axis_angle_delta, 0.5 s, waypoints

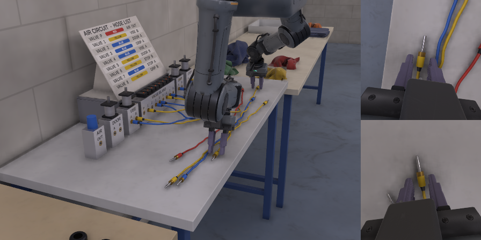R 200 -756 21, 2 -34 -94, -100 -6 0, 30. L 149 -17 19, -1 35 -94, 100 4 1, 30. Base. Camera -253 1106 625, 40 -83 -38, -91 -42 -3

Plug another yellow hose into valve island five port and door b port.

right position: -0.1 0.0 -0.4; gripper: 0.0
left position: 0.0 0.0 -0.3; rotation: -0.93 -0.35 -0.08 0.1; gripper: 0.0
base: 0.0 0.0 0.0
